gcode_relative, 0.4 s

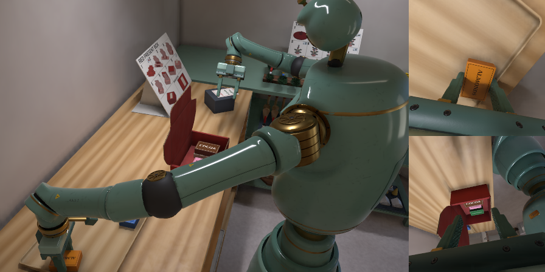R 478 -183 1001, -18 54 -82, -94 -33 -1, 55. L 487 605 832, 0 0 -100, -59 81 0, 47. Base. Camera -74 860 1597, 43 -70 -56, -83 -55 5

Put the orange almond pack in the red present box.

T2 G91 G1 X-4.6 Y-50.7 Z59.5 A-0.1 B-0.1 C-1.7 S37.2
